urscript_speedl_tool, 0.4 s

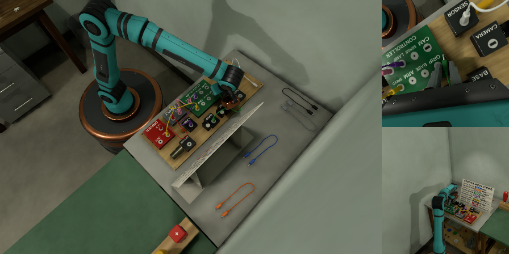R 66 981 654, -17 92 35, 90 0 45, 19. Camera 1019, -6 90 43, 100 7 0

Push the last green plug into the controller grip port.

speedl(in_tool([0.003, 0.000, -0.005, 0.00, 0.00, 0.00]), a=5)
rq_move(255)
